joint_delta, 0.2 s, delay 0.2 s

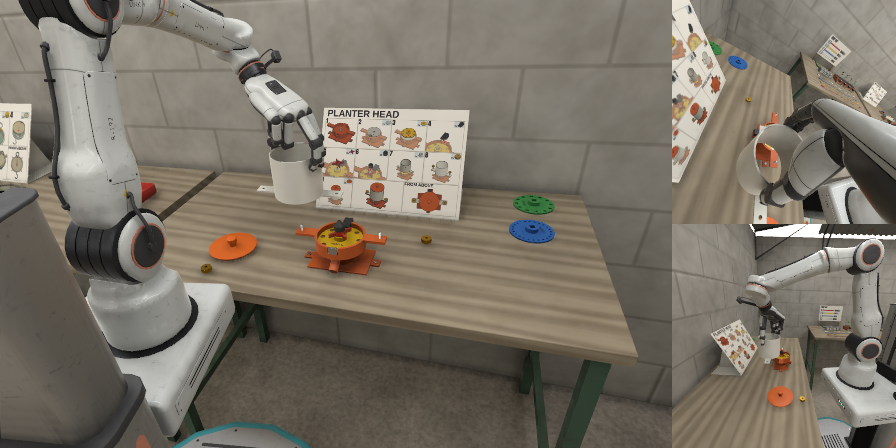R joints 9 6 105 -65 102 88, 479 -199 243, 1 1 -100, -52 -85 -1, 116, tips 21 -3 177, 34 135 178, 8 135 178, -15 61 79, -31 60 72. Torso joints 523. Base. Camera -460 -455 627, 84 15 -52, 13 -99 -7

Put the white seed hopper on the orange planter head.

R606455568503420480485t501530501i499484501m500483499r501500500l501500500 B500500500
